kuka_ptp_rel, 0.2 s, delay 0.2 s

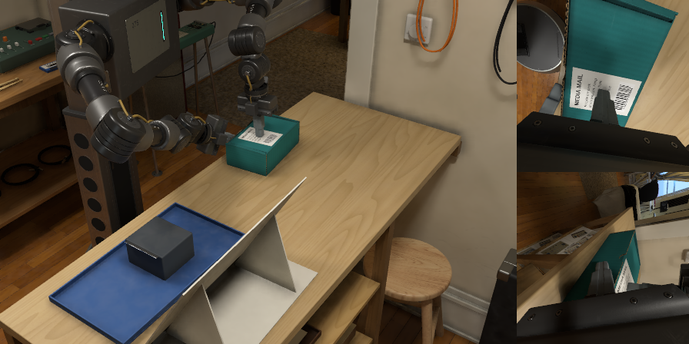R joints 80 42 -122 128 5 -24 -20, 432 -48 905, 32 80 -50, 19 47 86, 0. L joints 104 -7 -111 85 -68 12 87, 514 -36 938, 7 -1 -100, 99 -8 7, 0. Torso joints 726. Base. Camera 1173 -1489 1879, -34 75 -56, 91 41 -1

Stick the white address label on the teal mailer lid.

R: GRIP(0.4)
L: PTP_REL {A1 0.01, A2 0.47, A3 0.82, A4 2.78, A5 -0.41, A6 -0.99, A7 2.16}
